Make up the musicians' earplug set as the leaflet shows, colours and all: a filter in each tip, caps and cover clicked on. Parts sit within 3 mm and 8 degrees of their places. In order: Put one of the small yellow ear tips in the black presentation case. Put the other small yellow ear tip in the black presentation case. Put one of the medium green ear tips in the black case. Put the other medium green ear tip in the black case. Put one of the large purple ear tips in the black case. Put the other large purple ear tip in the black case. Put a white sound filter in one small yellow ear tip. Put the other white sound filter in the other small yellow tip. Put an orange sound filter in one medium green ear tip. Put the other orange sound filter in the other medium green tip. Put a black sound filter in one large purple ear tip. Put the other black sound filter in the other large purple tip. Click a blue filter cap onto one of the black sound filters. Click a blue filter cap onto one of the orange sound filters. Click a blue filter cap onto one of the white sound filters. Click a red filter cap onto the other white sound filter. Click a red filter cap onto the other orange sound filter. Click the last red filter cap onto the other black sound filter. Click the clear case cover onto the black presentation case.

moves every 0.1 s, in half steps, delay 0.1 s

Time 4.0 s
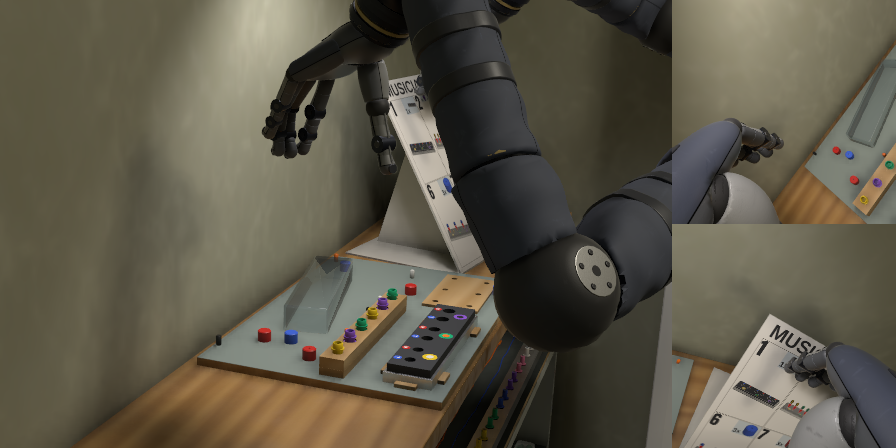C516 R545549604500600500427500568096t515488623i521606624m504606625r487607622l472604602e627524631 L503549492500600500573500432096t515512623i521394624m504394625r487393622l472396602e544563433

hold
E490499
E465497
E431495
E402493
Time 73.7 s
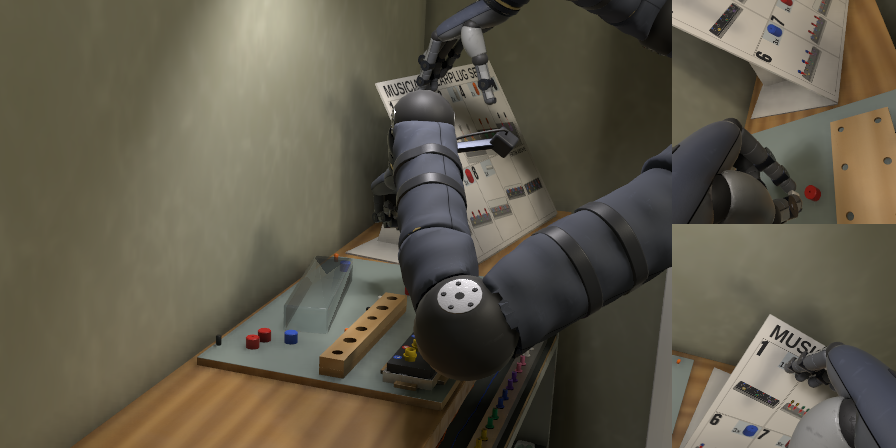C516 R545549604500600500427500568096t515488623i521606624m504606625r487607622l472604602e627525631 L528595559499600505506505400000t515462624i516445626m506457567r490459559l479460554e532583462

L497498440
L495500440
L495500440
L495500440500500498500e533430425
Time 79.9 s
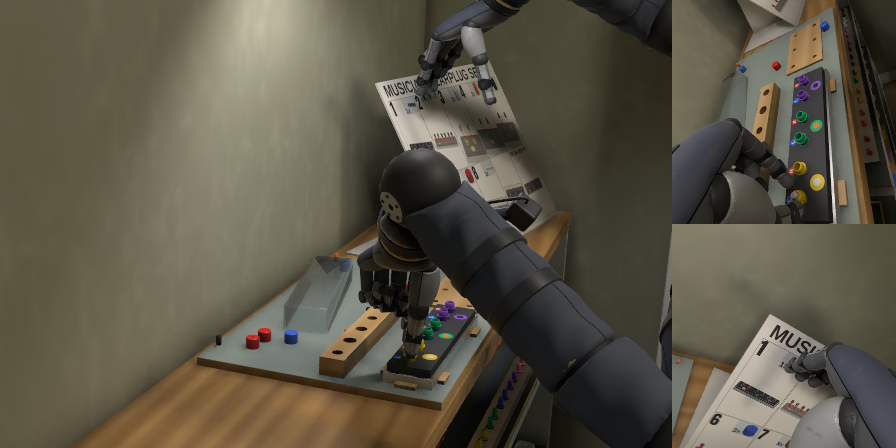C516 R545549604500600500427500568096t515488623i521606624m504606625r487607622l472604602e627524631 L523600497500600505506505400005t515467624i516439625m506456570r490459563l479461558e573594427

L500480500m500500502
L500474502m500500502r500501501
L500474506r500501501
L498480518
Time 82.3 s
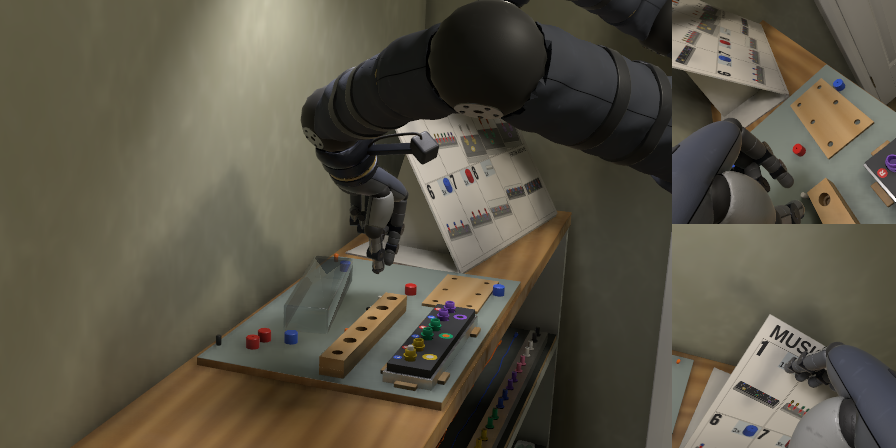C516 R545549604500600500427500568096t515488623i521606624m504606625r487607622l472604602e627525631 L518593548502600504452505412004t515467624i516439625m506457574r490460566l478461559e531522457

L498522516
L500528506
L500528500
L500522500
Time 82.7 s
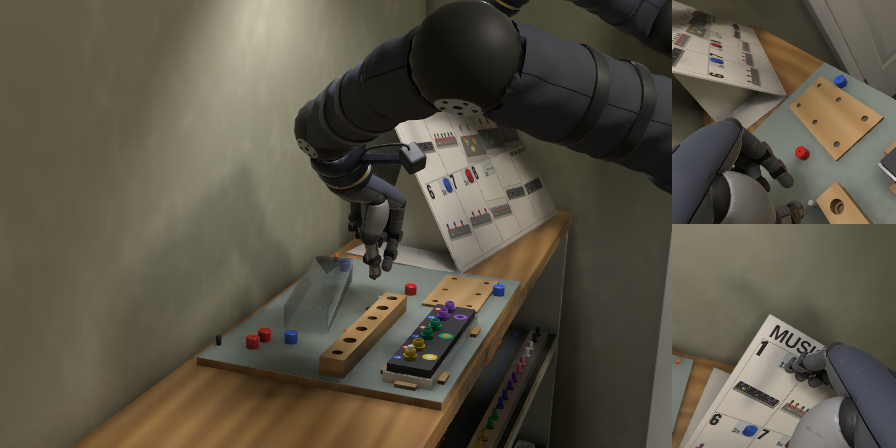C516 R545549604500600500427500568096t515488623i521606624m504606625r487607622l472604602e627525631 L518598552503600505448506415004t515467624i516439625m506457574r490460566l478461559e528523463

L500512500
hold
hold
hold
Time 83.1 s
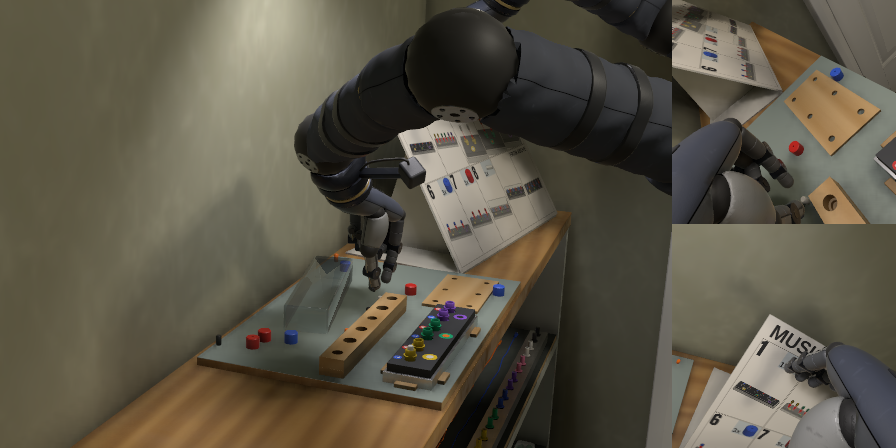C516 R545549604500600500427500568096t515488623i521606624m504606625r487607622l472604602e627525631 L518601552503600505448506415004t515467624i516439625m506457574r490460566l478461559e528524463

L500504500
L500510500
L500514500
L500516500
L502516498
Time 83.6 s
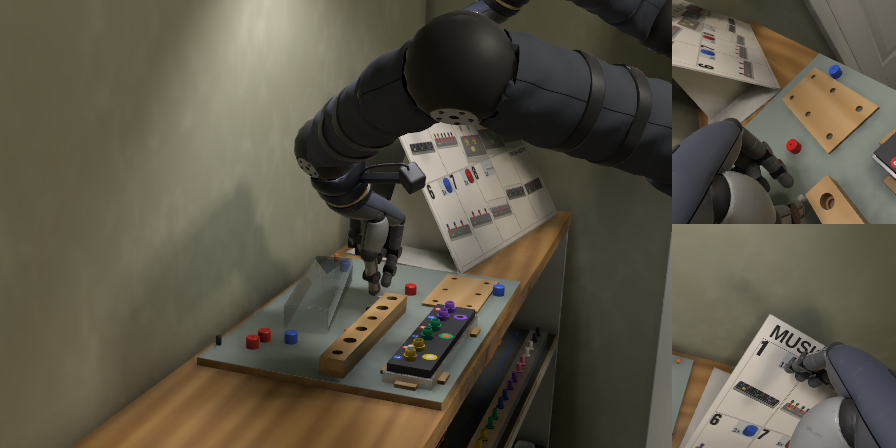C516 R545549604500600500427500568096t515488623i521606624m504606625r487607622l472604602e627525631 L518603552503600505448506415004t515467624i516439625m506457574r490460566l478461559e527525464

L502514500
L500512500
L500508500
L500504500
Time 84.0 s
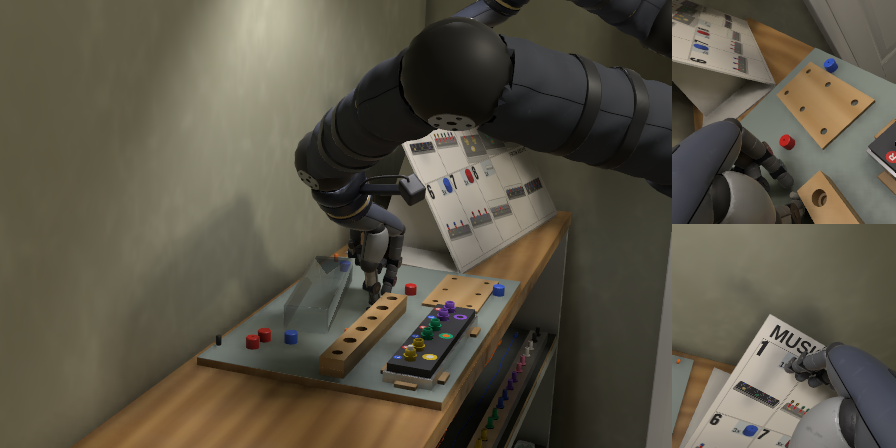C516 R545549604500600500427500568096t515488623i521606624m504606625r487607622l472604602e627525631 L518606552503600505448506415004t515467624i516439625m506457574r490460566l478461559e527526464

hold
hold
Lt500496500i500504500
Lt500495500i500505500
Lt500495500i500505500
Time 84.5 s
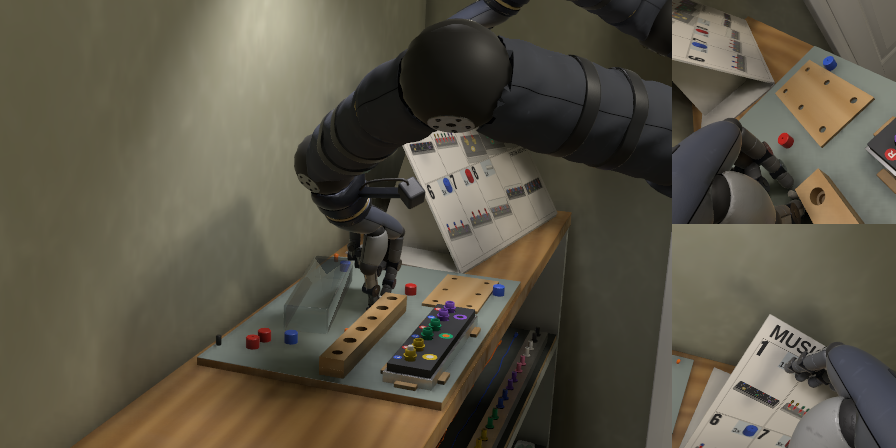C516 R545549604500600500427500568096t515488623i521606624m504606625r487607622l472604602e627525631 L518607552503600505448506415004t515467624i516440626m506457574r490460566l478461559e527527464

Lt500495500i501505500
Lt500495500i501506500
Lt500497499i501504499
Lt501495497i501506497m500500497r500500497l501500498
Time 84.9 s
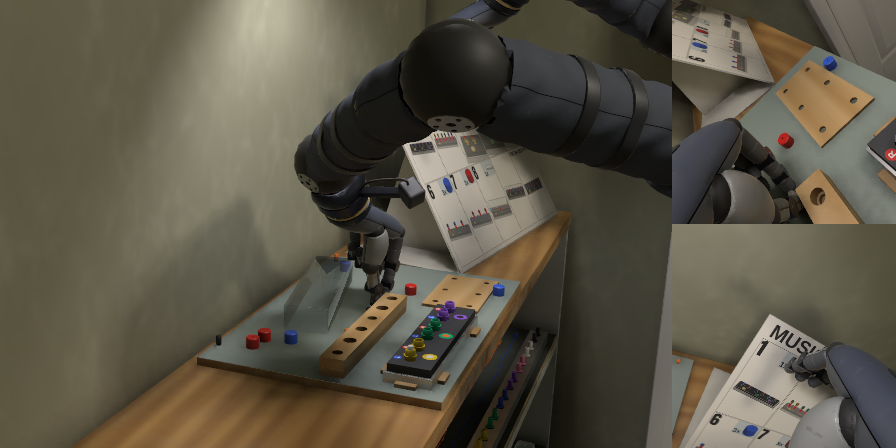C516 R545549604500600500427500568096t515488623i521606624m504606625r487607622l472604602e627525631 L518607552503600505448506415000t515462625i516444626m506457574r490460566l478461559e527527464

hold
Lt501493497m500500497r500500497l501500497
Lt501494498m500500497r500500497
Lm500500497l500500498
